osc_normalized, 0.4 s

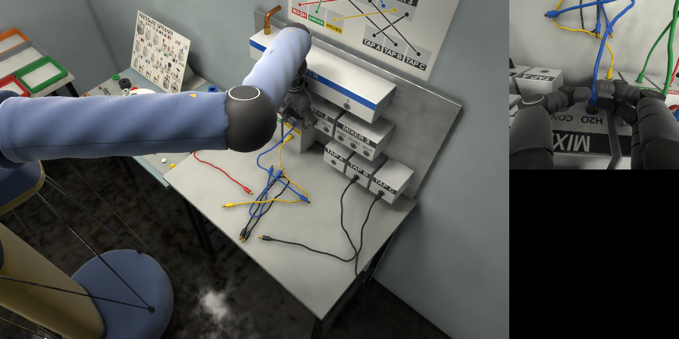R 910 -338 1019, 12 2 -99, -16 99 0, 5, tips 0 -16 159, 15 10 160, -15 13 160. Base. Camera 255 -969 1961, 35 49 -80, 76 -64 -6

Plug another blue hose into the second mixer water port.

[-0.021, -0.003, -0.006, 0.000, 0.000, 0.000, 1.00, 0.000, -0.009, 0.002, 0.000, 0.006, 0.004, 0.000, 0.008, 0.007, 0.000, 0.000, 0.000]
